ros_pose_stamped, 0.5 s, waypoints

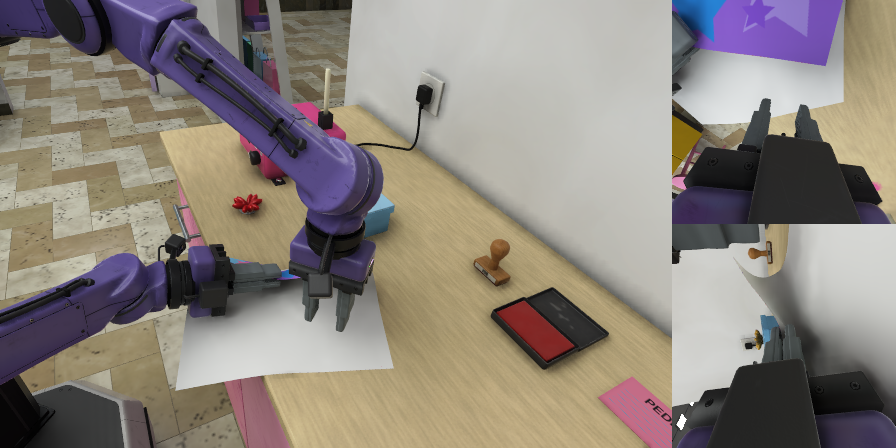R 545 193 40, 74 64 -20, -4 -26 -97, 5. L 658 128 67, 0 -3 -100, 100 -4 0, 34. Camera 759 -252 517, -20 77 -60, 95 30 7
right_pose: {position: {x: 0.5450, y: 0.1929, z: 0.0396}, orientation: {x: -0.730, y: 0.260, z: -0.311, w: 0.550}}
right_gripper: {position: 0.0054}
left_pose: {position: {x: 0.6576, y: 0.1279, z: 0.0674}, orientation: {x: 0.722, y: 0.692, z: -0.010, w: 0.012}}
left_gripper: {position: 0.0339}

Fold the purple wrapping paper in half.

right_pose: {position: {x: 0.4772, y: 0.2595, z: 0.0482}, orientation: {x: -0.727, y: 0.320, z: -0.368, w: 0.483}}
right_gripper: {position: 0.0005}
left_pose: {position: {x: 0.6694, y: 0.1384, z: 0.0603}, orientation: {x: 0.600, y: 0.800, z: -0.011, w: 0.016}}
